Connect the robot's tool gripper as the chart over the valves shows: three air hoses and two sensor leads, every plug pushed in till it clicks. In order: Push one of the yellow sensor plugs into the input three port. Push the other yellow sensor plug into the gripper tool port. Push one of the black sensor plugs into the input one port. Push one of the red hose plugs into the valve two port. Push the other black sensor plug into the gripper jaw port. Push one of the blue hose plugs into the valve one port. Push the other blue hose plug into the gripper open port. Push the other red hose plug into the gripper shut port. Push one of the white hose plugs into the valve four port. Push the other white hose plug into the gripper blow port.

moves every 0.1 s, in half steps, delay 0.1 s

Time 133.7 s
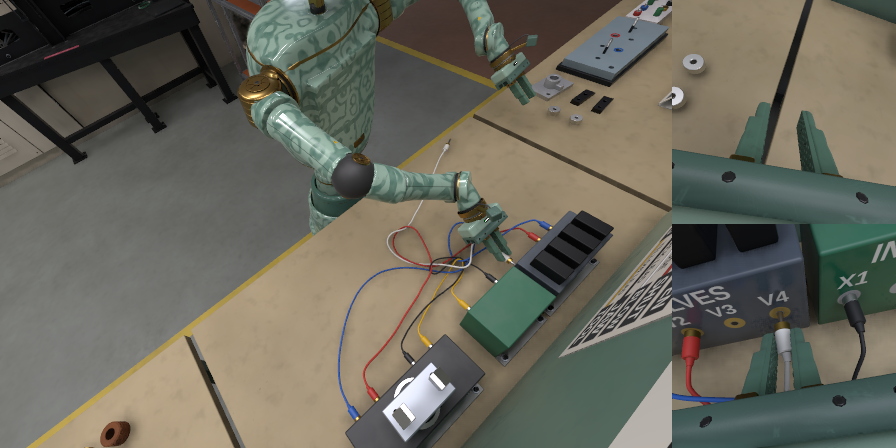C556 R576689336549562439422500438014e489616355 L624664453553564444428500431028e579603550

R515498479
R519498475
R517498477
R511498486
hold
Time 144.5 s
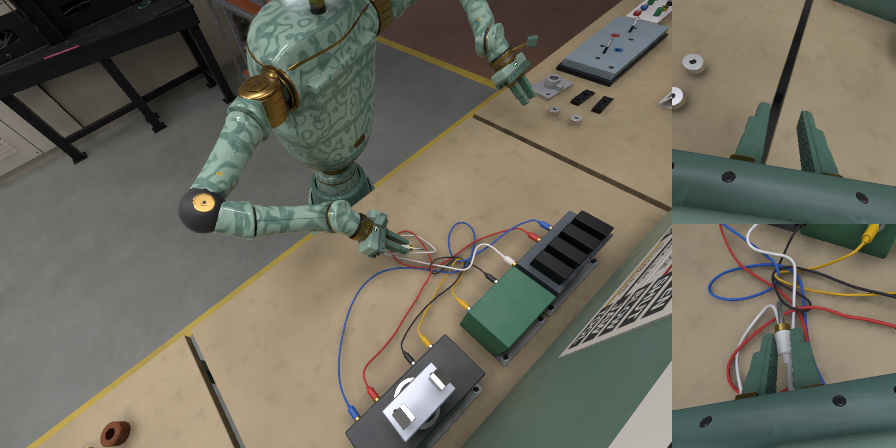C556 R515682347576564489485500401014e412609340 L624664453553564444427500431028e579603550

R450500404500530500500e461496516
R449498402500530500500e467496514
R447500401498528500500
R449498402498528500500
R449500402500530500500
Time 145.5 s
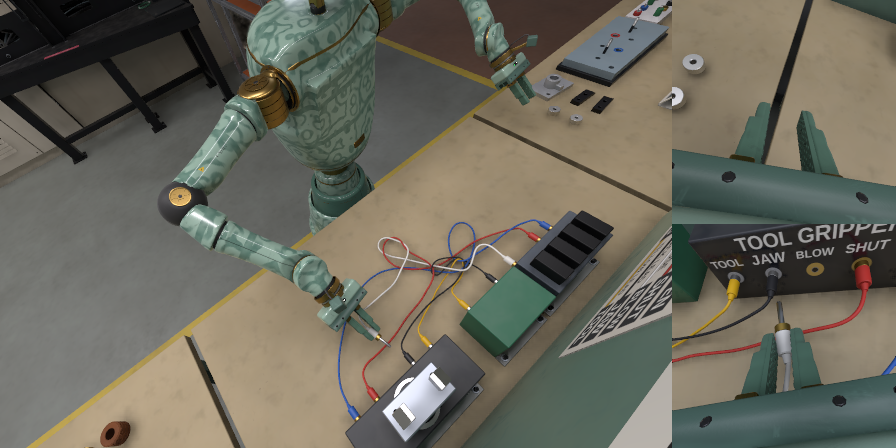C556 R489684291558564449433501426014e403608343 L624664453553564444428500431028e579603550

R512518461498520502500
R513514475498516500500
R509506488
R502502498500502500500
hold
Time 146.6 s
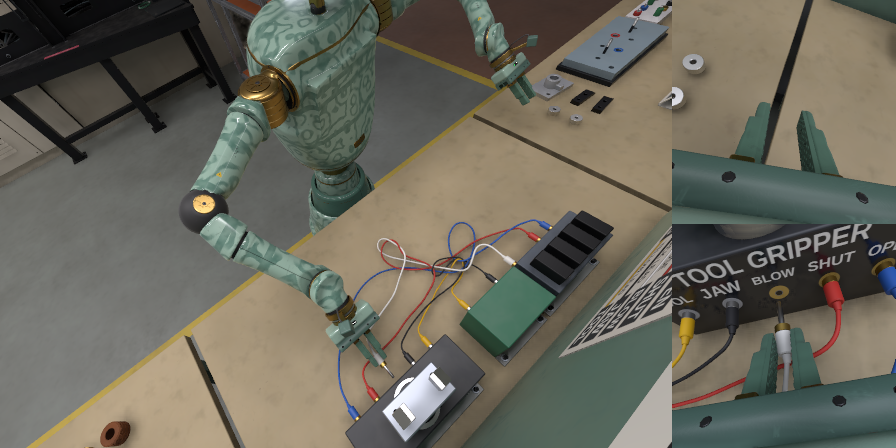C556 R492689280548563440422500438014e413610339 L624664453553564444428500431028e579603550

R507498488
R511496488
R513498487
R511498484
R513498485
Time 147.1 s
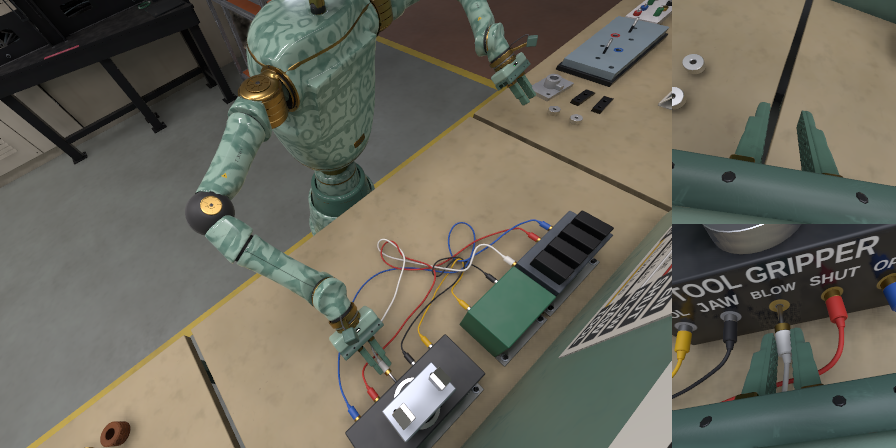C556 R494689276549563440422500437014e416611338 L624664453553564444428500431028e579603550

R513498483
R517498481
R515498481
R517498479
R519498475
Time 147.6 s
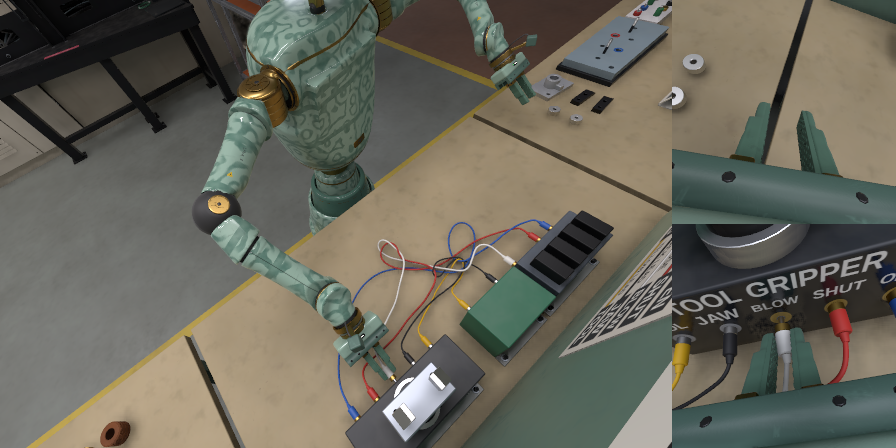C556 R496689273549564440423500437014e420611337 L624664454553564444427500431028e579603550

R517498481
R511498486
hold
hold
R504498494
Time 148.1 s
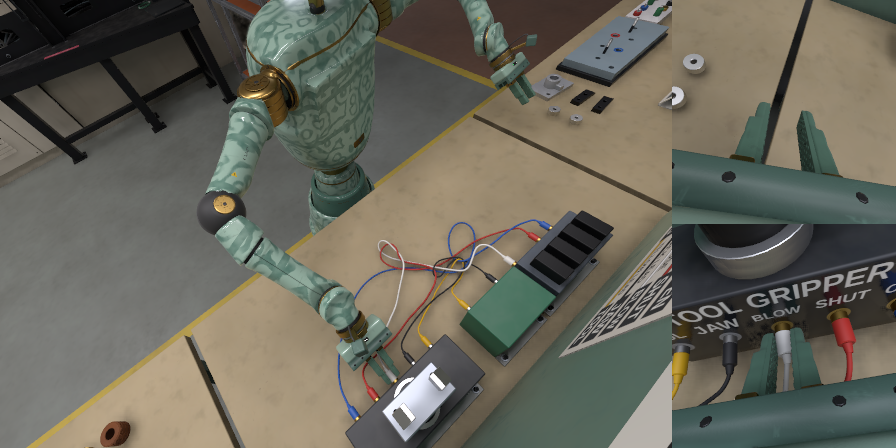C556 R497689271549564440422500437014e423611337 L624664454553564444427500431028e579603550

R498500502
hold
R500498502
R500498502
hold
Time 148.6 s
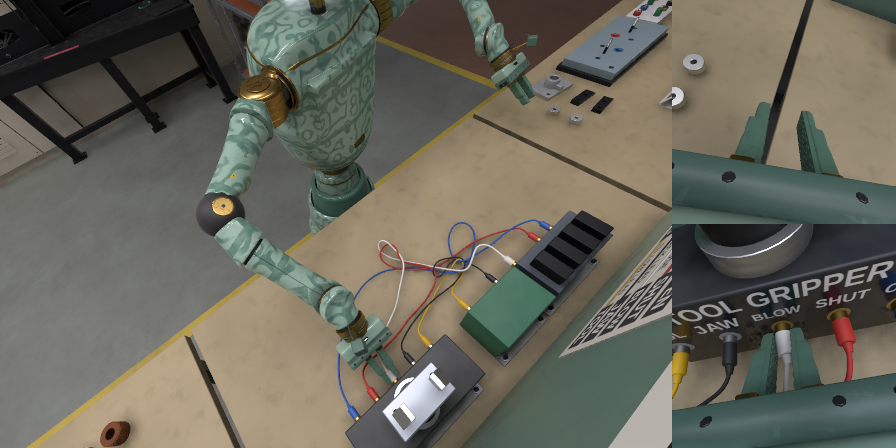C556 R497689271549563440422500437014e422611337 L624664453553564444428500431028e579603550

hold
hold
R498498502500500500514
hold
hold
hold
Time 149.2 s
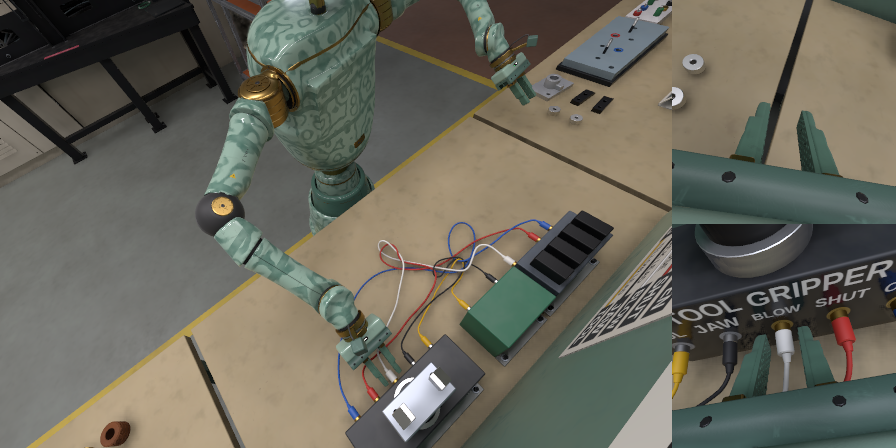C556 R497689271549563440422500437028e422611337 L624664453553564444428500431028e579603550

R496494508
R485482519
R473468531
R466458540
R460452550
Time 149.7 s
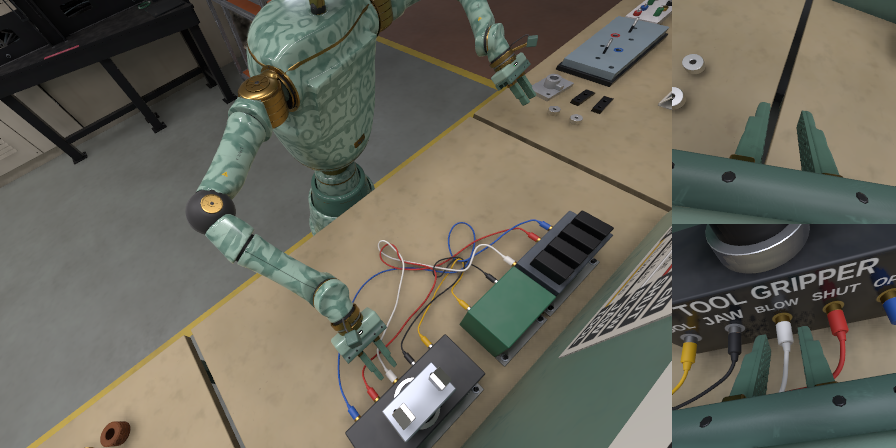C556 R494685275549563439422500437028e416609338 L624664453553564444427500431028e579603550

R455446556
R451444560
R451446562
R455450558
R460456552
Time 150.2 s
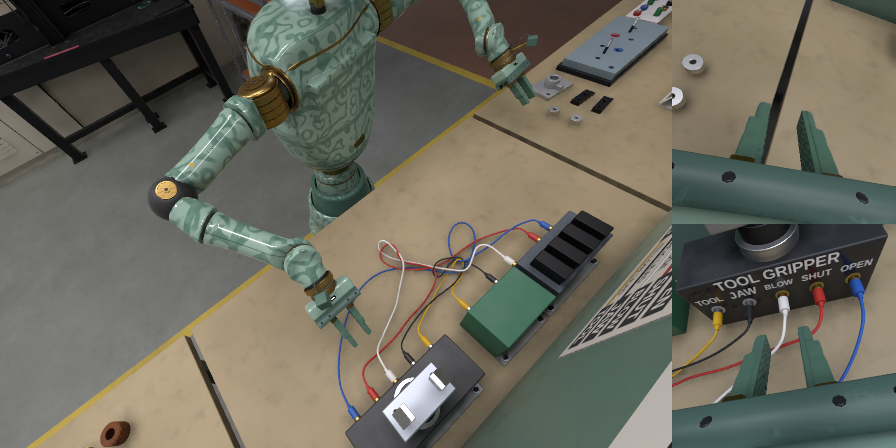C556 R482671290549563439422500437028e394607349 L624664453553564444427500431028e579603550

R466464542
R474470533
R483482521
R494492510
R498498502
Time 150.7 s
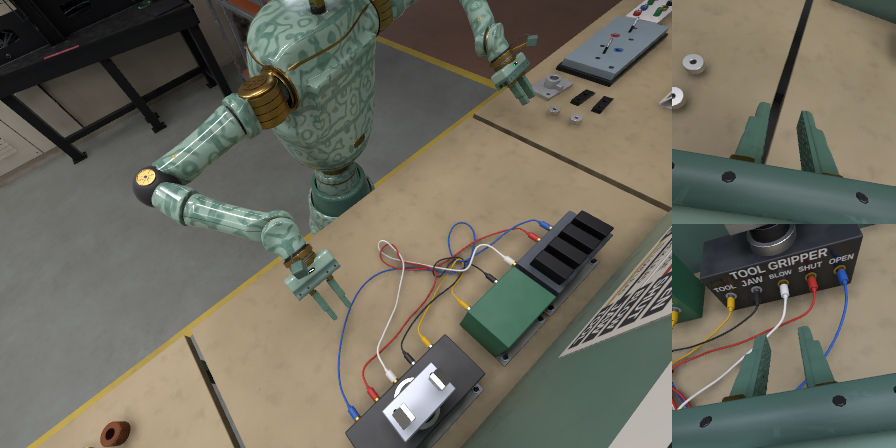C556 R474662301549563439422500437028e382608359 L624664453553564444428500431028e579603550

R500500500
hold
hold
hold
hold
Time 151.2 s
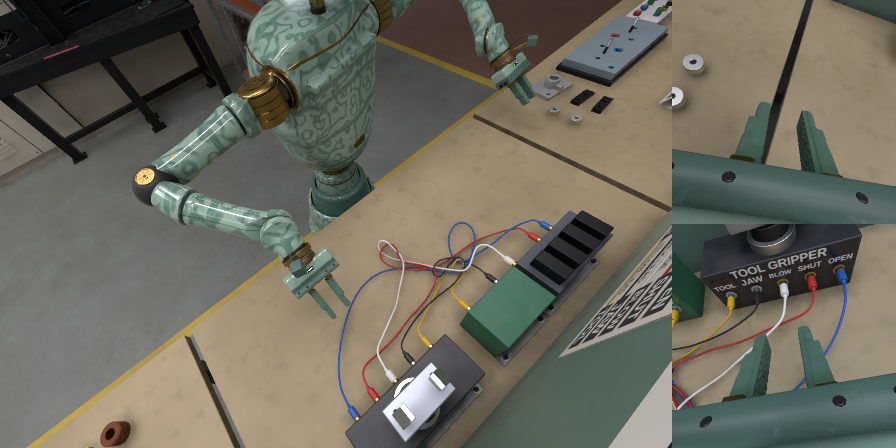C556 R474662301549563439422500437028e382608359 L624664453553564444428500431028e579603550

hold
hold
hold
hold
hold
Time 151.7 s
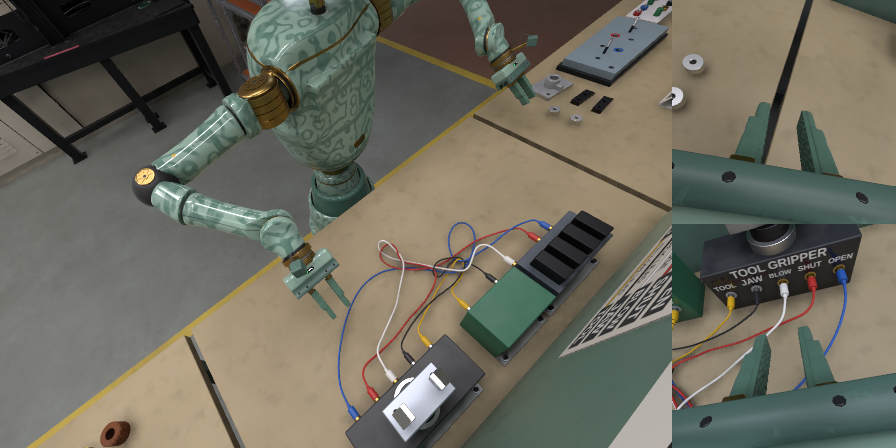C556 R474662301549563439422500437028e382608359 L624664453553564444428500431028e579603550

done
